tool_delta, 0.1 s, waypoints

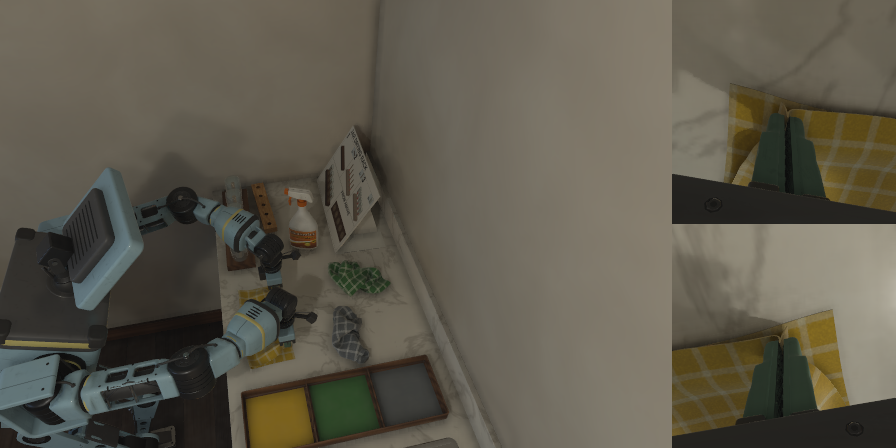R -140 1362 830, 2 100 0, 22 0 -98, 2. L -193 1360 1032, 2 100 1, 23 0 -97, 2. Base. Camera 1396, 1 71 70, 100 -1 0

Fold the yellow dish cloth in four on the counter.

R502500512500499500499 L503500512500498500498 B500500500
